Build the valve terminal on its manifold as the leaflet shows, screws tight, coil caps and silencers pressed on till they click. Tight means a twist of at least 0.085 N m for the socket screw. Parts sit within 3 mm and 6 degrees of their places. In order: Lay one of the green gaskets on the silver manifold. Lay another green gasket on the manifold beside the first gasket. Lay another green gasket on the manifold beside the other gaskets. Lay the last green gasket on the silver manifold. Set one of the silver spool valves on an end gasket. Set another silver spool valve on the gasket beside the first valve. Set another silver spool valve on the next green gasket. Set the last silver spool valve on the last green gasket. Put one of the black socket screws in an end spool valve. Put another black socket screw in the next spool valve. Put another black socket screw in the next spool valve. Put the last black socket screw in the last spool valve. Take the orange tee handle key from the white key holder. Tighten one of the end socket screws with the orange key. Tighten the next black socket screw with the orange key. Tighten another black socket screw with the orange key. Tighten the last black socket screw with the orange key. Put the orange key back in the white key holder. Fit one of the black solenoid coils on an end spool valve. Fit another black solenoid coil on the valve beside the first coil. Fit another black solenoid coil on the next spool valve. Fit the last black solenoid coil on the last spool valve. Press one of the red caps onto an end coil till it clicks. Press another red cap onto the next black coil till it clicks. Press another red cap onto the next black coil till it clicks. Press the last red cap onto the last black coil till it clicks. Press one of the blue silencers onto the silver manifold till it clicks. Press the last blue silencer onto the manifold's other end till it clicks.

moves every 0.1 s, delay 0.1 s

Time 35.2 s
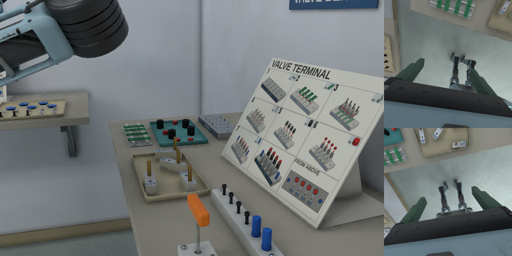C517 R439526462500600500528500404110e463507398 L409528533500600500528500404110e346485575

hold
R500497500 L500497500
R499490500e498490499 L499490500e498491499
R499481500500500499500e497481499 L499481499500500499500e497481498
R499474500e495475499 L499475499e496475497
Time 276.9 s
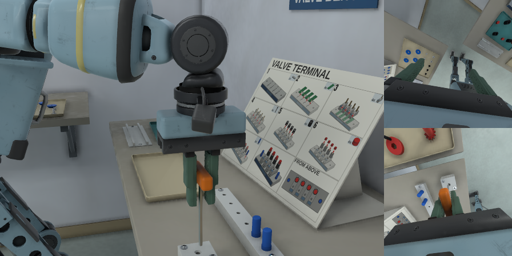C517 R504572373500600500403500476015e429508390 L406507621500600500550500413110e332460644

hold
hold
hold
R498501501
R496502502
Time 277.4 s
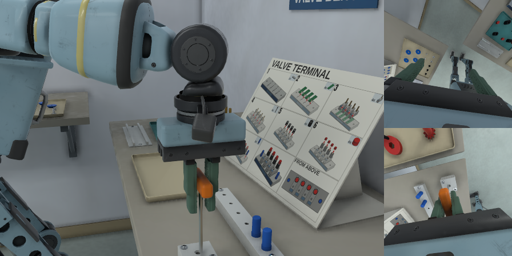C517 R504573373500600500403500476015e429508390 L406507621500600500550500413110e332460644

R497503502
R499503502
R500505501e500505500
R500506501
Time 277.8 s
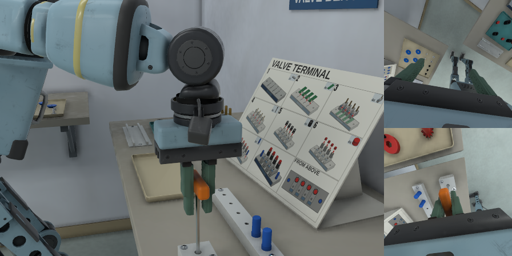C517 R503574374500600500403500476015e428508390 L406507621500600500550500413110e332460644

hold
hold
R499500500
hold
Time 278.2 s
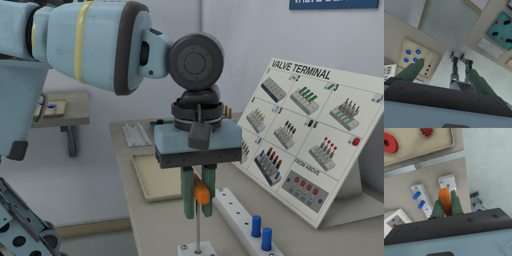C517 R503576374500600500403500476015e428509390 L406507621500600500550500413110e332460644

R500501500
R500506500
R500512499
R500515500
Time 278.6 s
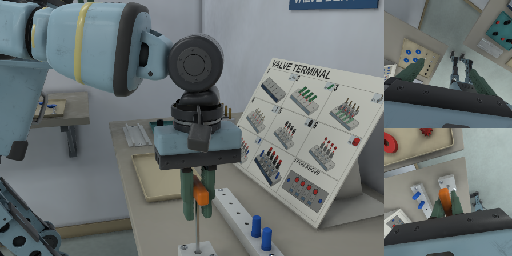C517 R503577374500600500403500476015e428509390 L406507621500600500550500413110e332460644

R500514500
R500510500
R500506500
hold
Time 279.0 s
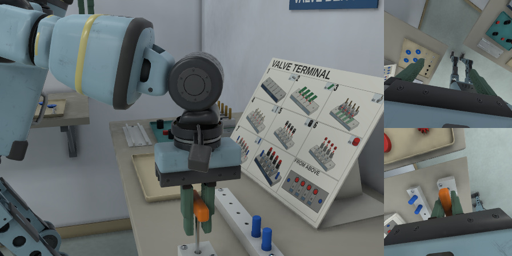C517 R503582374500600500403500476015e429510390 L406507621500600500550500413110e332460644

hold
hold
R500500500500500500515
hold
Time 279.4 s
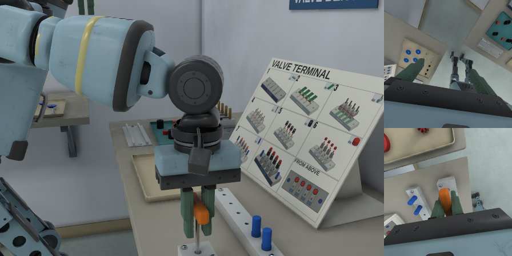C517 R503583374500600500403500476015e429510390 L406507621500600500550500413110e332460644

hold
hold
hold
hold
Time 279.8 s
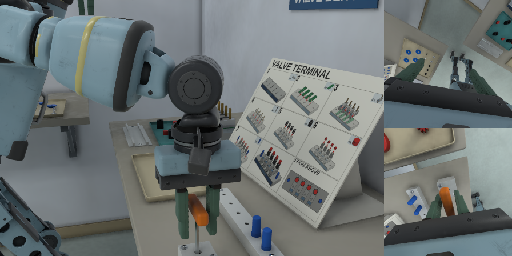C517 R503583374500600500403500476030e429510390 L406507621500600500550500413110e332460644

hold
hold
hold
hold
R499481500
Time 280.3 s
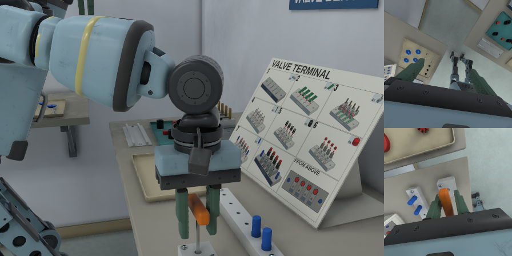C517 R503583374500600500403500476030e429510390 L406507621500600500550500413110e332460644

R499462502500499500500
R499452509500496500500e493495498
R499455521500493500504e492496499
R499470539500490500500e494497499
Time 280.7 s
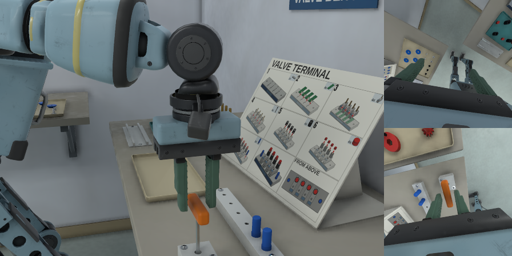C517 R502570376500600500404500473030e427508390 L406507621500600500550500413110e332460644

R499487555500488501500e498499500
R499495563501487501500e501500500
R498500565501486501500e506500501
R498500566501485500500e511501502
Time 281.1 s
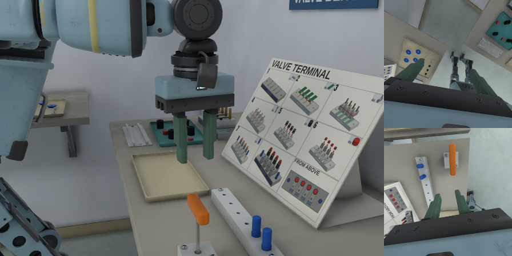C517 R502562397500600499409500458034e425507389 L406507621500600500550500413110e333460644

R497500566500484500500e518502504
R497498565500484500500e522504505
R498498564501485501504
R498498564501485501500
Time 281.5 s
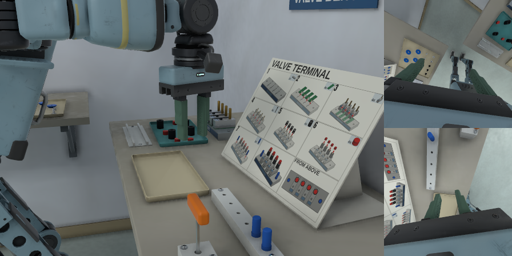C517 R501561424500600499421500438034e432508391 L406507621500600500550500413110e332460644

R496499564501485501500
R496499562501485500500
R497499558500486500500
R498499549500488500500
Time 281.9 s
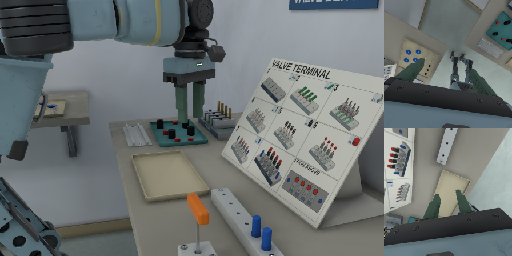C517 R500560451500600500437500422038e447509396 L406507621500600500550500413110e332460644

R498499538501491500503
R499499522501495500500
hold
R500500500500500500496
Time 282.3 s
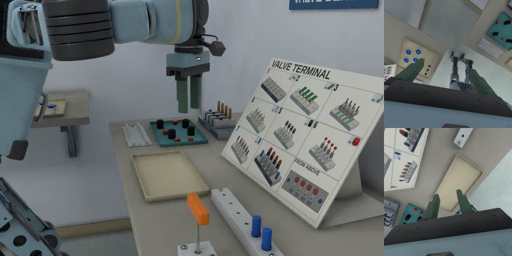C517 R500560468500600500448500415041e459511403 L406507621500600500550500413110e332460644

hold
hold
hold
hold
B504499497
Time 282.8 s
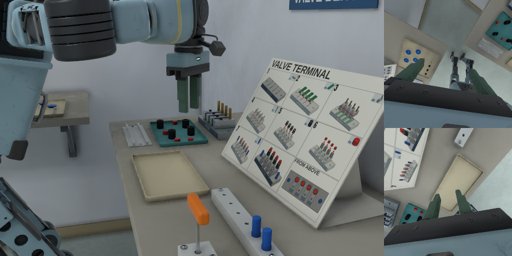C517 R500560468500600500448500415037e459511403 L406507621500600500550500413110e332460644

B515495488
B527491478
B531490475
B523493482
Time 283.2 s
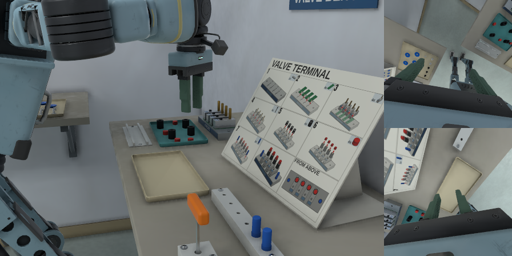C517 R503559465501600500445500416037e461511401 L414507621501600500547500412110e342460646

hold
hold
hold
hold
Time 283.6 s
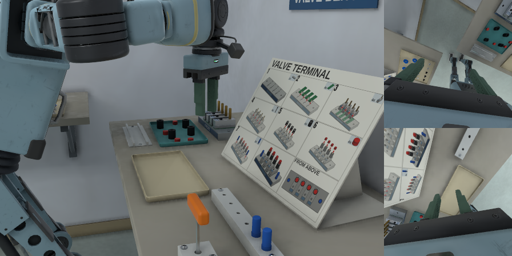C517 R508560462500600500443500418037e463511400 L425507621500600500544500410110e353460649

hold
hold
hold
hold
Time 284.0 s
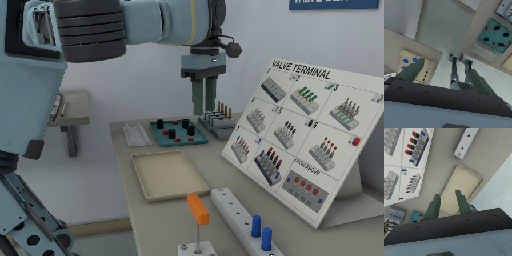C517 R508560462500600500443500418037e463511400 L425507621500600500544500410110e352460648

hold
hold
R496504514500497500500
R490508530500493500500
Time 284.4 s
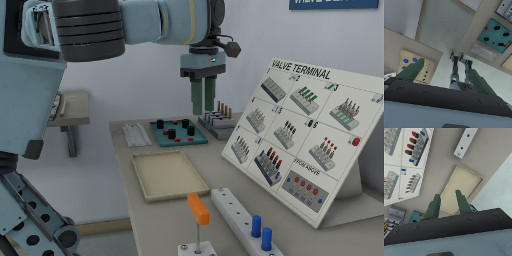C517 R508560462500600500443500418037e463511400 L424507621500600500544500410110e352460648

R485511545500489500500
R483513554500488500500
R482514559500487500500
R483515560500487500500e541513543
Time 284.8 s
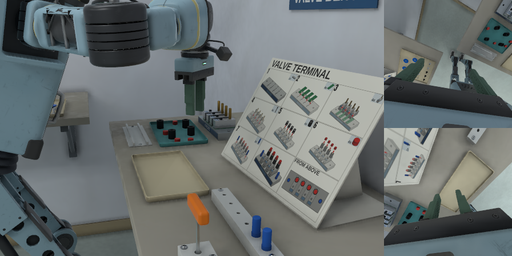C517 R502564479500600499455500411037e474515408 L424507621500600500544500410110e352460648

R483514559501487500500e538511549
R483513559501486500500
R482513559501486500500
R480513558500487500500
